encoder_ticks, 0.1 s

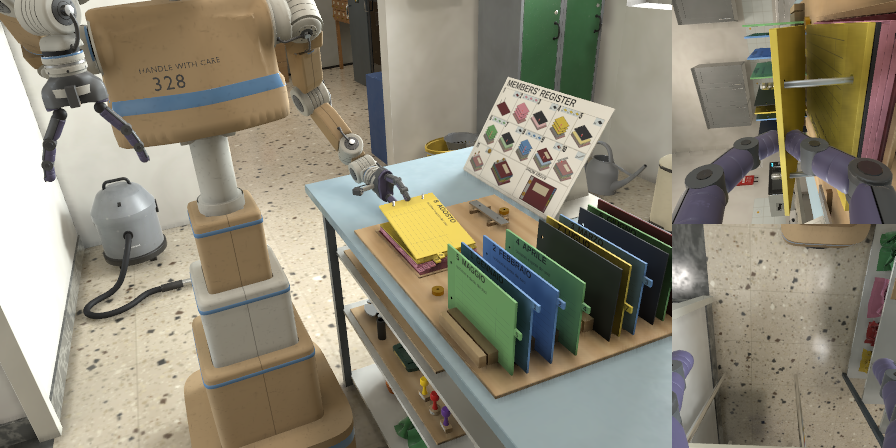R joints 126 7 -126 61 -84 46 44, 470 -217 393, 0 0 -100, 0 100 0, 126, tips 0 -74 146, 0 74 147. L joints -40 7 19 87 -7 40 11, 266 428 81, 100 9 -4, -4 2 -100, 0, tips 0 8 145, 0 -8 147. Torso joints 652. Base. Camera 1411 -104 679, -85 26 -46, 34 94 -10
3483,2128,613,2737,1096,2566,2551,126,0,-74,146,0,74,147,1592,2130,2260,3040,1966,2499,2176,0,0,8,145,0,-8,147,652,0,0,2048

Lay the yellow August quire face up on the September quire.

3483,2128,612,2736,1096,2567,2551,126,0,-74,146,0,74,147,1561,2138,2261,3122,1961,2354,2182,2,0,9,145,0,-9,147,652,0,0,2048
